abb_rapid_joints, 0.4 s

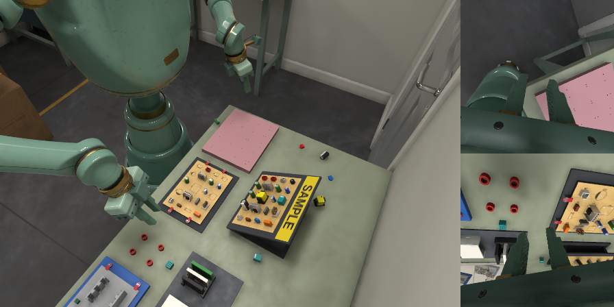R joints 5 75 -51 119 41 -46 51, 318 -344 902, 40 14 -90, -37 93 -2, 26. L joints 0 31 -43 124 49 -125 -33, 275 203 893, 19 18 -96, 81 -58 5, 28. Torso joints 472. Base. Camera 650 -555 1585, -30 54 -79, 86 51 1
T_ROB_R: MoveAbsJ [5.4,75.1,-51.0,119.2,41.3,-45.6,50.9], vmax, fine, tool0;
T_ROB_R: g_MoveTo 26.0;
T_ROB_L: MoveAbsJ [0.4,30.9,-43.2,123.6,48.9,-124.6,-32.7], vmax, fine, tool0;
T_ROB_L: g_MoveTo 28.0;
Set_torso [471.6];
Set_base [0.0,0.0,0.0];

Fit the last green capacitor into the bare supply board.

T_ROB_R: MoveAbsJ [14.3,78.9,-53.5,115.0,64.6,-45.9,27.1], vmax, fine, tool0;
T_ROB_L: MoveAbsJ [2.3,32.6,-53.6,124.1,39.2,-121.3,-40.4], vmax, fine, tool0;
T_ROB_L: g_MoveTo 25.0;
Set_base [0.0,0.1,0.0];
